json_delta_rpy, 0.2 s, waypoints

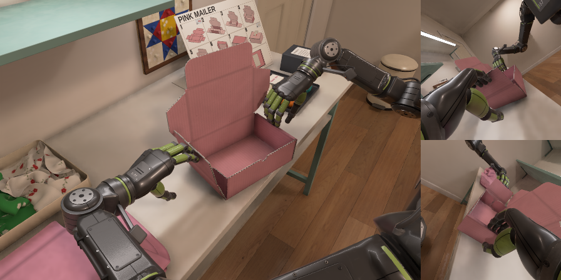R 436 -138 86, 6 25 -97, 20 95 26, 36, tips 15 21 124, 21 73 126, 4 72 125, -13 73 122, -28 74 109. L 485 214 102, -2 -69 -72, 2 72 -69, 81, tips 15 1 124, 21 -95 126, 4 -95 125, -13 -95 122, -28 -95 107. Base. Camera 135 528 596, 50 -58 -64, -76 -65 0

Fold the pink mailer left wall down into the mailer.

{"right": {"position": {"x": -0.7, "y": 0.9, "z": -7.6}, "rotation": {"roll": -0.8, "pitch": 0.7, "yaw": 0.1}, "grip": 0.41, "thumb": {"thumb_x": 0.1, "thumb_y": -0.1, "thumb_z": 0.0}, "index": {"index_x": 0.0, "index_y": -2.0, "index_z": 0.0}, "middle": {"middle_x": -0.3, "middle_y": 6.5, "middle_z": 3.2}, "ring": {"ring_x": 0.0, "ring_y": 0.1, "ring_z": 0.0}, "little": {"little_x": 0.1, "little_y": 0.2, "little_z": 0.0}}, "left": {"position": {"x": -1.4, "y": -13.2, "z": 3.4}, "rotation": {"roll": -1.4, "pitch": 0.1, "yaw": -1.5}, "grip": 0.87, "thumb": {"thumb_x": 0.1, "thumb_y": 0.7, "thumb_z": 0.0}, "index": {"index_x": 0.0, "index_y": -1.0, "index_z": 0.0}, "middle": {"middle_x": 0.0, "middle_y": -0.4, "middle_z": 0.0}, "ring": {"ring_x": 0.0, "ring_y": -0.9, "ring_z": 0.0}, "little": {"little_x": -0.1, "little_y": -1.7, "little_z": -0.6}}, "base": {"forward": 0.1, "left": 0.0, "turn_left": 0.0}}
